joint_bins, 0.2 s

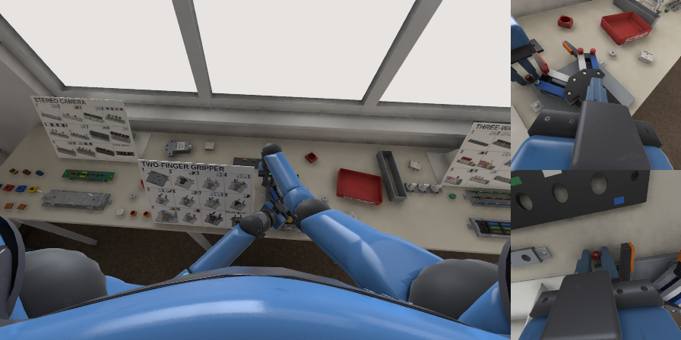R joints -19 30 47 0 -77 22, 564 -47 14, 0 0 -100, -5 -100 0, 22. L joints -43 -10 94 16 -26 -18, 409 -126 91, 54 -66 -51, -77 -63 0, 0. Torso joints 776. Base. Camera 95 2 886, 52 1 -86, 2 -100 0

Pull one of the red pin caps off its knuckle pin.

128 128 128 128 128 128 70 128 128 128 128 128 128 0 128 128 128 128
